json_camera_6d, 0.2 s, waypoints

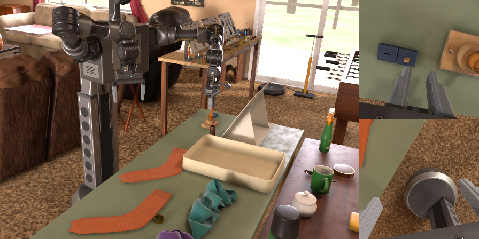R -221 -92 1606, -3 92 39, -95 10 -31, 110. L 181 -72 2077, -2 92 38, -46 33 -82, 22. Base. Camera 819, 3 -92 -39
{"right": {"position": [-0.221, -0.092, 1.606], "rotation": [0.322, 0.380, -0.867, -0.946, 0.100, -0.307], "gripper": 0.110}, "left": {"position": [0.181, -0.072, 2.077], "rotation": [0.887, 0.196, -0.417, -0.460, 0.331, -0.824], "gripper": 0.022}, "base": [0.000, 0.000, 0.000]}

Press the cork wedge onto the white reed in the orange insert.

{"right": {"position": [-0.221, -0.093, 1.606], "rotation": [0.330, 0.380, -0.864, -0.944, 0.104, -0.314], "gripper": 0.110}, "left": {"position": [0.186, -0.064, 2.103], "rotation": [0.887, 0.207, -0.412, -0.460, 0.332, -0.823], "gripper": 0.030}, "base": [0.000, 0.000, 0.000]}
